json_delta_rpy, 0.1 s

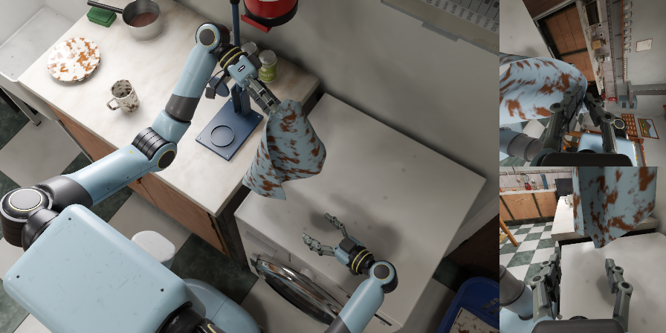R 458 -229 136, 15 94 -30, 99 -16 0, 74. L 549 -35 465, -21 -92 -33, -33 -25 91, 3. Camera 66 -386 1432, 31 30 -90, 58 -81 -7

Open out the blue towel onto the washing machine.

{"right": {"position": {"x": 6.3, "y": 12.0, "z": 2.5}, "rotation": {"roll": -0.4, "pitch": 0.1, "yaw": 4.1}, "grip": 0.61}, "left": {"position": {"x": 0.1, "y": -0.1, "z": 0.0}, "grip": 0.05}}
